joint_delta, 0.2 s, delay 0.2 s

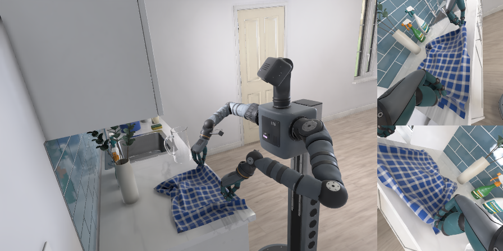R joints -44 84 34 130 -112 50 -160, 370 -270 60, 0 -1 -100, 93 36 0, 0, tips 15 38 125, 22 51 126, 1 50 126, -13 46 122, -28 49 109. L joints 57 53 -65 130 60 -67 24, 372 70 61, -1 0 -100, -66 75 1, 0, tips 15 -61 115, 23 -45 122, 4 -49 123, -13 -52 122, -28 -54 110. Torso joints 775. Camera 752 790 673, -29 -90 -32, -93 34 -13

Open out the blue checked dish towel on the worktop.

R499466505499473513505500t505538480i497479490m503489494r500501500l500500500 L479505494522455495547543t497543511i500468503m499475502r500474500l501476500
